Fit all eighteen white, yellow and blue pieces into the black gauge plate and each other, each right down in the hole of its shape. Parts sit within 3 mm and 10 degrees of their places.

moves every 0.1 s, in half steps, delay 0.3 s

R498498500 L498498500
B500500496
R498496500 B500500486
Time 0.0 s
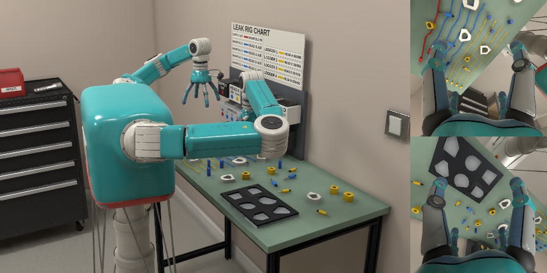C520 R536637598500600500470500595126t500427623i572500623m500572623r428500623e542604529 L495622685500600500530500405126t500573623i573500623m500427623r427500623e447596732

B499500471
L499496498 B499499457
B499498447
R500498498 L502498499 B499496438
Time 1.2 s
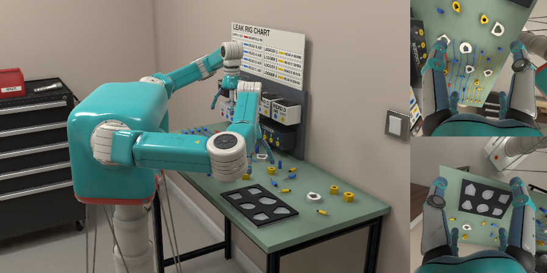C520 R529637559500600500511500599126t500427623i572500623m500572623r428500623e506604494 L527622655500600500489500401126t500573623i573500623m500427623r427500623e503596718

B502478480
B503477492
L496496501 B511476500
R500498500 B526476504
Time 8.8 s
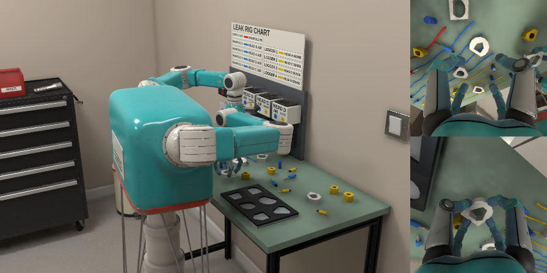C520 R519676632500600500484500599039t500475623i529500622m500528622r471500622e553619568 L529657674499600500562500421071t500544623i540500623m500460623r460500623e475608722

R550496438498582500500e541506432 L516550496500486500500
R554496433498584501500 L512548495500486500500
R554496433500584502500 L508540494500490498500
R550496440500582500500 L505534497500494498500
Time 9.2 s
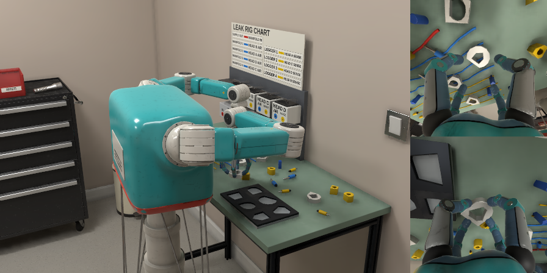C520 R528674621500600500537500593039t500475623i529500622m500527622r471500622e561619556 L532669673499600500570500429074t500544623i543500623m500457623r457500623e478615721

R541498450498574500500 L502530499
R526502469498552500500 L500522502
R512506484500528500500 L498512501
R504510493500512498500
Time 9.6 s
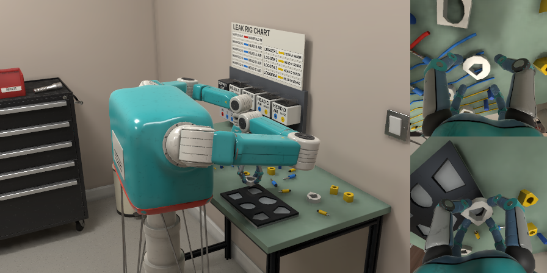C520 R539674608500600500583500556039t500475623i529500622m500527622r471500622e567622541 L534678673500600500574500432074t500544623i544500623m500456623r457500623e479620719

R499512498
R498506500500500500500
R498500500
hold
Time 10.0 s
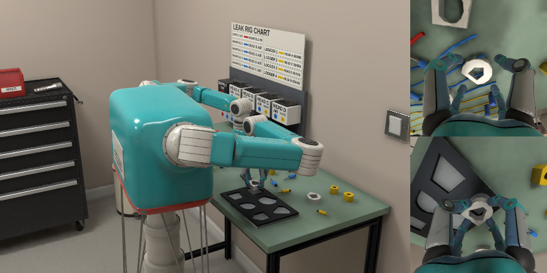C520 R541677606500600500590500544039t500475623i529500622m500527622r471500622e567623538 L534680673500600500574500432074t500544623i544500623m500456623r457500623e478621719

hold
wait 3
L498494500
hold
hold
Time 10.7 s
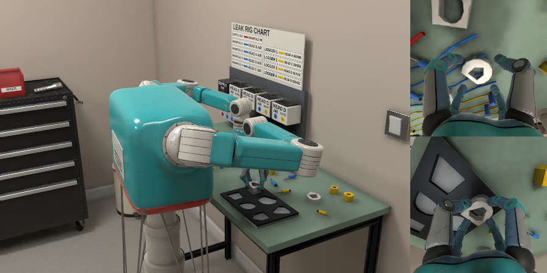C520 R541677606500600500590500544039t500475623i529500622m500527622r471500622e567624538 L534680673500600500574500432074t500544623i544500623m500456623r457500623e478621719

hold
R500504502 L496502499500498500500
R500510502500500498500 L496508499
R500510502 L496512499
R500508500 L498512500
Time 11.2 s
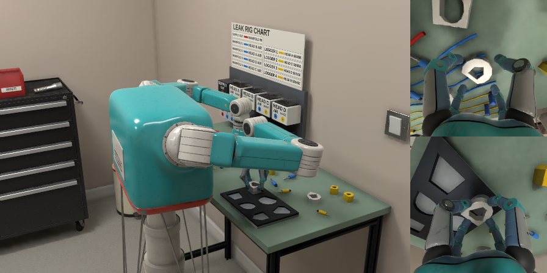C520 R541677606500600500590500544039t500475623i529500622m500527622r471500622e567624538 L534679673500600500574500432074t500544623i544500623m500456623r457500623e478621719

R500508500 L498508500
R500508500 L498504500
hold
hold
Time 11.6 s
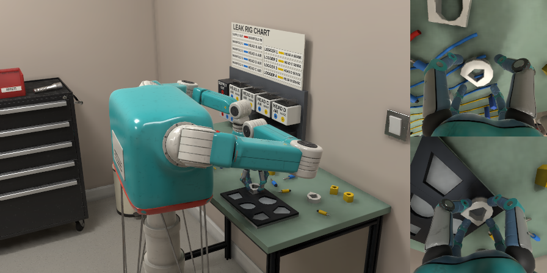C520 R541680606501600500590499544039t500475623i529500622m500527622r471500622e567625539 L533683673500600500574500433074t500544623i544500623m500456623r457500623e478622719

hold
R500498500t500512495i483500494m500483493r517500494 L500496498t500496500i496500500m500504500r504500500
R500496500t500504499i494500499m500494499r506500499 L502498499t500488500i488500500m500512500r512500500
Rt500499500i501500500m500501500r499500500 L502498500t500488500
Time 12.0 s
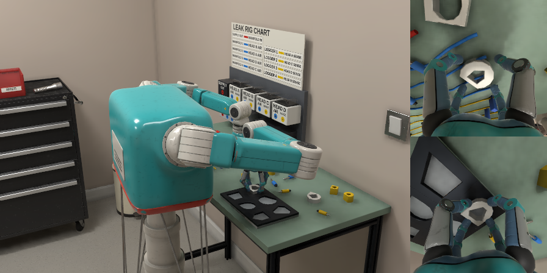C520 R541681606500600500590500544039t500475623i529500622m500527622r471500622e566626539 L533683673500600500574500433074t500544623i544500623m500456623r457500623e478622719

Rt500498500i502500500m500502500r498500500 Lt500488500i488500500m500512500r512500500
R500496500t500497500i503500500m500503500r497500500 Lt500494500i497500500m500506500r503500500
R500494498t500496500i504500500m500504500r496500500 Lt500497498i493500498m500504498r507500498
R500484498t500491500i506500500m500506500r494500500 L498488500t500492497i484500495m500512496r517500495
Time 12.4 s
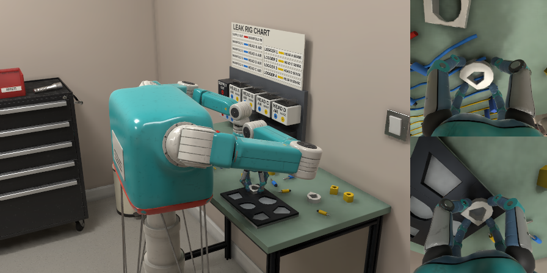C520 R541681606500600500590500544042t500474623i530500623m500529623r469500623e566626539 L534683673500600500574500433055t500534623i536500623m500466623r464500623e478623719

R499476496t500493500r497500500 L498476500t500486494i475500491m500520492r525500491
R505476481i501500500m500503500 L499462496
R515478463 L501456488500506500500
R531478433i499500500 L507464465500520500500
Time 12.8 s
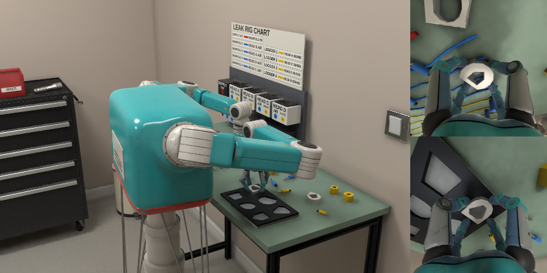C520 R541679606501600500590499544053t500467623i535500623m500533623r465500623e567625538 L534682673500600500574500433048t500531623i535500623m500469622r465500623e478621719

R543476408 L511480437500534500500
R551476391e513470380 L517488407500546500500
R557474386 L523490388500552500500
R557474384 L525492381500554500500
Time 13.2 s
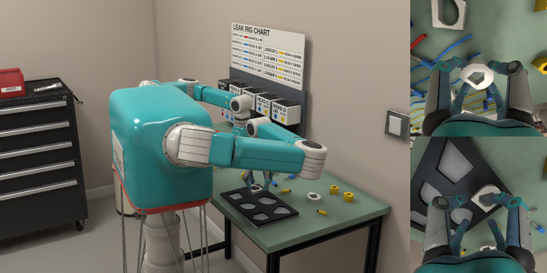C520 R546675595501600500590499544058t500464623i536500623m500535623r464500623e570622523 L535675668500600500567500426047t500530622i534500623m500470622r466500623e484620717

R555478384 L522496378500554500500
R555480386 L522496378500552500500
R555480386 L524496378500552500500
R555478386500500502500 L523494380500554500500
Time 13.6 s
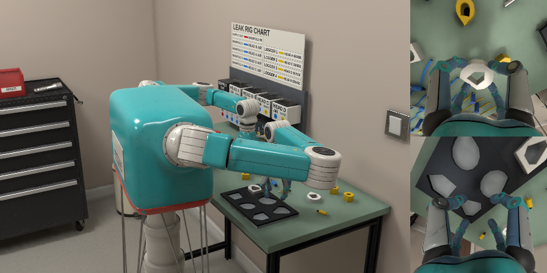C520 R558670571501600501590499544058t500464623i536500623m500535623r464500623e568614495 L540674644500600500534500406047t500530622i534500623m500470622r466500623e502622702

R555474386 L523494380499554498500
R551474395 L523496380499554498500
R543478410 L523498382498554500500
R529486439 L519496391500552500500
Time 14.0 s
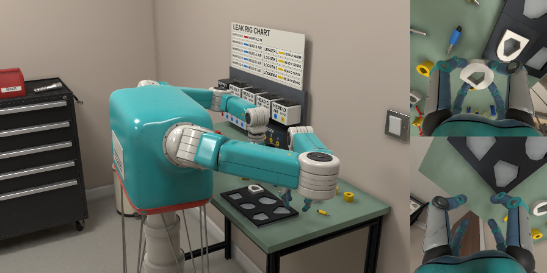C520 R570666545500600501590500544058t500464623i536500623m500535623r464500623e556606472 L545674617499600501494500400047t500530622i534500623m500470622r466500623e516622680

R517492465 L514496409500546498500
L509500440499532498500
R500496498 L503506470498518500500
L500510490
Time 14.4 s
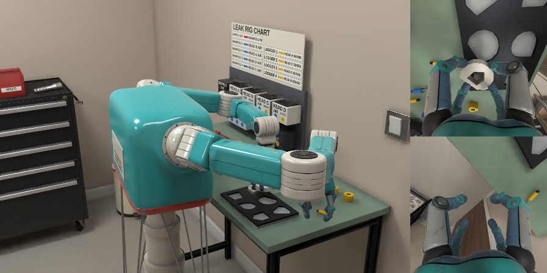C520 R578663529500600501590500544058t500464623i536500623m500535623r464500623e548601463 L549674593499600501456500410047t500530622i534500623m500470622r466500623e523619658

L499510498
L498506500
R498496500 L498502500
hold
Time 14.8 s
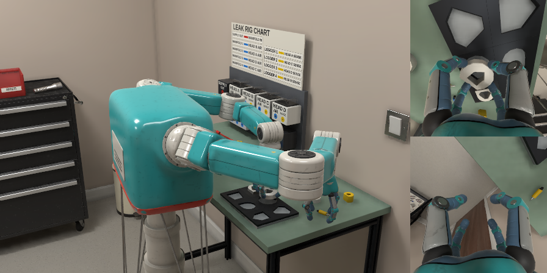C520 R579663528500600500590500544058t500464623i536500623m500535623r464500623e548601463 L550677587500600500445500416047t500530622i534500623m500470622r466500623e523620654

hold
hold
L498500501
L495504503
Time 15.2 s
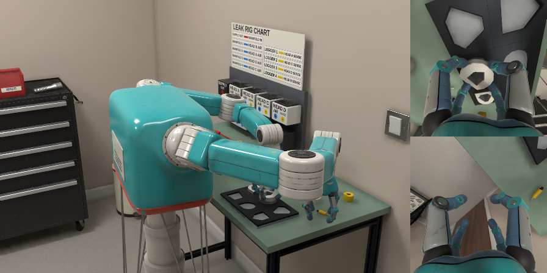C520 R579663528500600500590500544058t500464623i536500623m500535623r464500623e548601463 L550678587500600500446500416047t500530622i534500623m500470622r466500623e523621654

L498508501
L498508500
L498508500
L498506500
